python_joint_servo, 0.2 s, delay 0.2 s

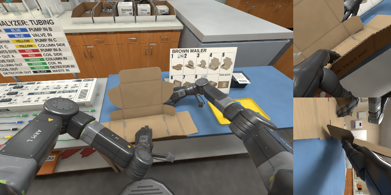R joints 58 29 -60 44 130 -73 -149, 588 -152 835, 50 56 -66, -59 78 21, 29, tips 57 103 74, 27 140 101, 4 154 102, -18 145 98, -39 121 88. L joints 72 11 -119 122 10 -94 125, 323 -33 808, 18 -14 -97, -98 4 -18, 96, tips 15 12 123, 21 -106 124, 6 -103 125, -12 -107 122, -28 -103 103. Torso joints 308. Base. Head -3 46. Camera 87 -5 1398, 67 -3 -74, -5 -100 0
right.servo_j([1.011, 0.513, -1.048, 0.761, 2.275, -1.276, -2.605])
right.gripper.move(0.029)
right.move_thumb(0.057, 0.103, 0.074)
right.move_index(0.027, 0.140, 0.101)
right.move_middle(0.004, 0.154, 0.102)
right.move_ring(-0.018, 0.145, 0.098)
right.move_little(-0.039, 0.121, 0.088)
left.servo_j([1.250, 0.199, -2.083, 2.130, 0.173, -1.646, 2.184])
left.gripper.move(0.096)
left.move_thumb(0.015, 0.012, 0.123)
left.move_index(0.021, -0.106, 0.124)
left.move_middle(0.006, -0.103, 0.125)
left.move_ring(-0.012, -0.107, 0.122)
left.move_little(-0.028, -0.103, 0.103)
torso.move(0.308)
base.move(0.000, 0.000, 0.000)
head.move(-0.050, 0.801)

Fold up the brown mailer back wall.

right.servo_j([1.092, 0.488, -1.127, 0.754, 2.187, -1.357, -2.532])
right.gripper.move(0.030)
right.move_thumb(0.056, 0.104, 0.073)
right.move_index(0.027, 0.146, 0.092)
right.move_middle(0.005, 0.153, 0.102)
right.move_ring(-0.018, 0.145, 0.097)
right.move_little(-0.040, 0.123, 0.085)
left.servo_j([1.246, 0.212, -2.079, 2.114, 0.203, -1.592, 2.175])
left.move_thumb(0.015, 0.013, 0.123)
left.move_middle(0.004, -0.096, 0.128)
left.move_ring(-0.012, -0.106, 0.122)
left.move_little(-0.028, -0.103, 0.102)
head.move(-0.052, 0.800)
